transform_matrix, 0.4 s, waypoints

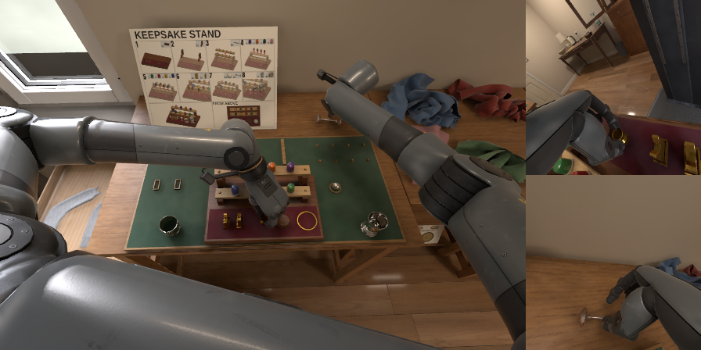R 766 -63 62, -1 21 -98, 94 -32 -8, 9, tips 17 28 123, 25 64 125, 6 44 75, -13 40 67. L 347 65 63, -2 1 -100, 49 87 0, 6, tips 17 -29 123, 25 -59 125, 6 -45 63, -14 -43 57. Base. Head 14 58. Camera 117 17 635, 51 13 -85, 24 -97 0
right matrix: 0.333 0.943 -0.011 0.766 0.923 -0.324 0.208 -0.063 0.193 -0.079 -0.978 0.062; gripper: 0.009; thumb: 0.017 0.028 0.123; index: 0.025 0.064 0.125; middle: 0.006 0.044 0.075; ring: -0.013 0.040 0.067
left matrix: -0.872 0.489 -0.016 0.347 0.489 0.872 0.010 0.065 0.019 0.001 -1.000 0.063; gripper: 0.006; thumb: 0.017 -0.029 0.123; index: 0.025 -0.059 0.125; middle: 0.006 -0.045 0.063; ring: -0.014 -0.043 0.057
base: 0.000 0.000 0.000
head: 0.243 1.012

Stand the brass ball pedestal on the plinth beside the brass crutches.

right matrix: 0.329 0.944 -0.011 0.766 0.926 -0.320 0.202 -0.062 0.187 -0.076 -0.979 0.062; gripper: 0.010; thumb: 0.017 0.028 0.124; middle: 0.006 0.043 0.074
left matrix: -0.873 0.488 -0.014 0.347 0.488 0.873 0.010 0.065 0.017 0.002 -1.000 0.060; gripper: 0.000; thumb: 0.019 -0.039 0.121; index: 0.024 -0.050 0.122; ring: -0.013 -0.043 0.057
